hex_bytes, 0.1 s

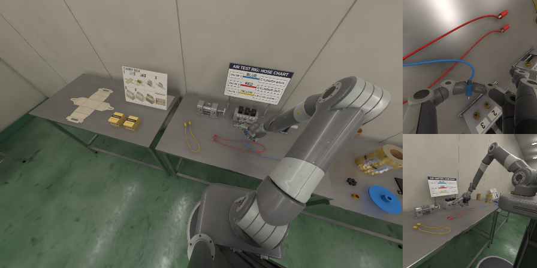R 325 820 556, -33 87 36, -60 -49 63, 6, tips 0 -17 157, 30 95 177, 0 13 159, -30 97 176. Base. Camera 889, 0 83 56, 100 0 0

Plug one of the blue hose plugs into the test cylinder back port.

85E9278A378E868755FFF800800800800800800800800800800800800800800800
